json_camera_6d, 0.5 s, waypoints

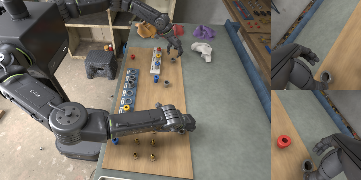R 200 157 655, 4 60 80, 93 -31 18, 47, tips 13 9 104, 20 69 106, 6 69 105, -8 34 55, -18 33 50. L 233 -219 929, 5 64 77, -85 -37 37, 47, tips 12 -10 104, 20 -69 105, 6 -69 105, -8 -34 55, -17 -33 50. Base. Camera 1539, -2 -62 -79
{"right": {"position": [0.200, 0.157, 0.655], "rotation": [-0.357, -0.735, 0.576, 0.933, -0.310, 0.183], "gripper": 0.047, "thumb": [0.013, 0.009, 0.104], "index": [0.020, 0.069, 0.106], "middle": [0.006, 0.069, 0.105], "ring": [-0.008, 0.034, 0.055], "little": [-0.018, 0.033, 0.050]}, "left": {"position": [0.233, -0.219, 0.929], "rotation": [-0.517, 0.673, -0.529, -0.854, -0.370, 0.365], "gripper": 0.047, "thumb": [0.012, -0.010, 0.104], "index": [0.020, -0.069, 0.105], "middle": [0.006, -0.069, 0.105], "ring": [-0.008, -0.034, 0.055], "little": [-0.017, -0.033, 0.050]}, "base": [0.000, 0.000, 0.000]}

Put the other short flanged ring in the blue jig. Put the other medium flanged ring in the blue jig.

{"right": {"position": [0.208, 0.169, 0.664], "rotation": [-0.362, -0.729, 0.581, 0.931, -0.317, 0.182], "gripper": 0.047, "thumb": [0.013, 0.009, 0.104], "index": [0.020, 0.069, 0.106], "middle": [0.006, 0.069, 0.105], "ring": [-0.008, 0.034, 0.054], "little": [-0.017, 0.033, 0.049]}, "left": {"position": [0.241, -0.208, 0.952], "rotation": [-0.510, 0.681, -0.526, -0.858, -0.362, 0.364], "gripper": 0.046, "thumb": [0.012, -0.010, 0.104], "index": [0.020, -0.068, 0.105], "middle": [0.006, -0.069, 0.105], "ring": [-0.008, -0.034, 0.055], "little": [-0.017, -0.033, 0.050]}, "base": [0.000, 0.000, 0.000]}
